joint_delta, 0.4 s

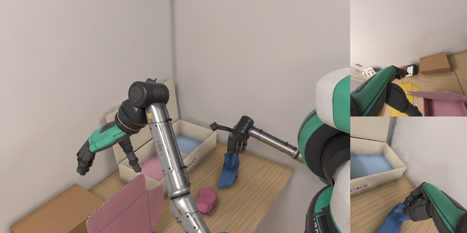R joints -22 29 42 107 8 -82 66, 264 -639 90, 10 0 -99, 0 -100 0, 2, tips 15 36 125, 22 53 126, 4 52 125, -12 47 122, -28 49 109. L joints 77 -16 -35 71 10 -110 40, 548 -96 430, 0 0 -100, -100 0 0, 96, tips 15 12 123, 21 -106 124, 4 -106 125, -13 -107 122, -28 -104 102. Torso joints 322. Base. Camera 300 486 913, 14 -85 -50, -99 -15 -3

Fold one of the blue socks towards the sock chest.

R515450406544402457607498t502521492i498489495m501495498r500500500l500500500 L501500500499500500500500 B500500500
